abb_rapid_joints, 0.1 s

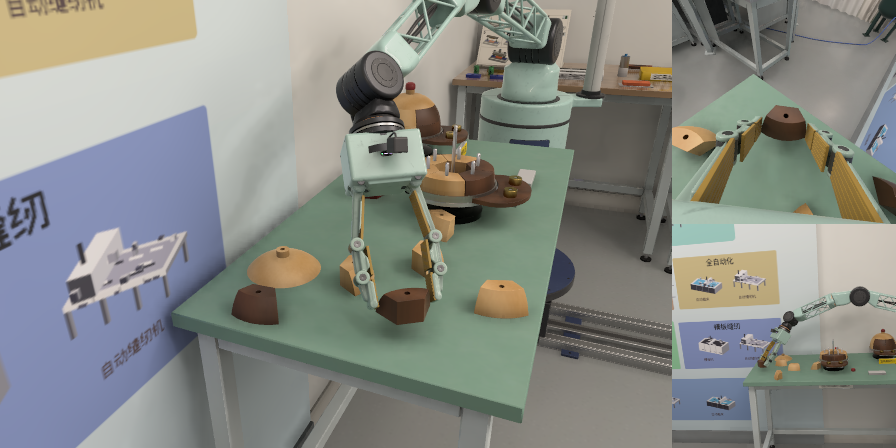R joints 25 69 43 39 43 -64, 1212 -395 67, 61 19 -77, 28 -96 -1, 81. Torso joints 41. Base. Camera 1923 -396 512, -90 -12 -43, -12 99 -2
MoveAbsJ [25.2,68.9,43.0,39.0,43.2,-64.0], vmax, fine, tool0;
g_MoveTo 81.2;
Set_torso [40.9];
Set_base [0.0,0.0,0.0];

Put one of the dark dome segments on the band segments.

MoveAbsJ [24.0,63.6,51.2,33.7,39.9,-55.2], vmax, fine, tool0;
g_MoveTo 71.5;
Set_base [0.1,0.0,0.0];
